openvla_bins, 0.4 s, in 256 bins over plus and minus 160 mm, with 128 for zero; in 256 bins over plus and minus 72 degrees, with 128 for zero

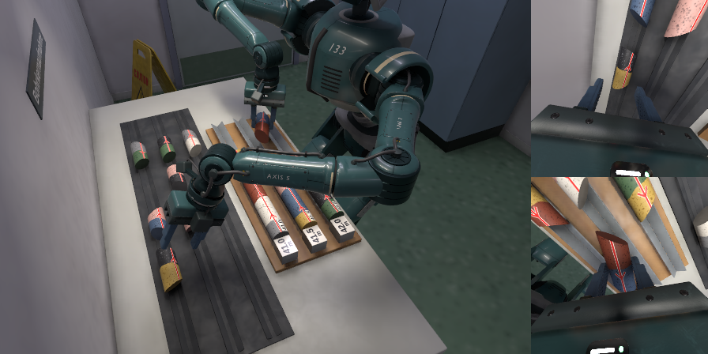R -9 -156 1061, -7 74 67, -100 -8 -2, 41. L -176 134 749, -45 76 48, 81 11 58, 56. Base. Camera 732, -1 -72 -70

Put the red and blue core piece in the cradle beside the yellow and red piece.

177 150 113 132 103 97 73 128 128 128 128 128 128 130 128 128 128
